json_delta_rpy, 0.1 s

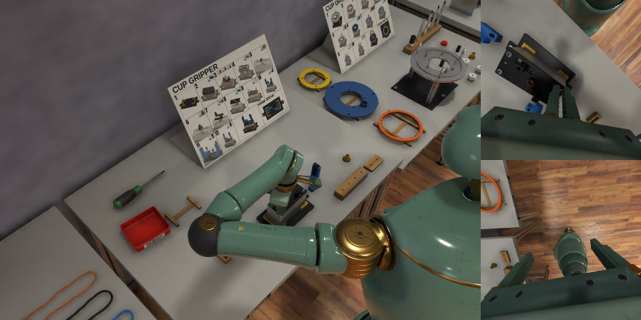R 330 -359 233, -1 0 -100, -77 -64 0, 110. L 356 298 99, 0 0 -100, -83 56 0, 8. Base. Camera -324 598 1184, 62 -17 -76, -26 -97 0

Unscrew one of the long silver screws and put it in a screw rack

{"left": {"position": {"x": 0.3, "y": 0.9, "z": 0.1}, "rotation": {"roll": 0.1, "pitch": -0.1, "yaw": 11.9}, "grip": 0.00}}
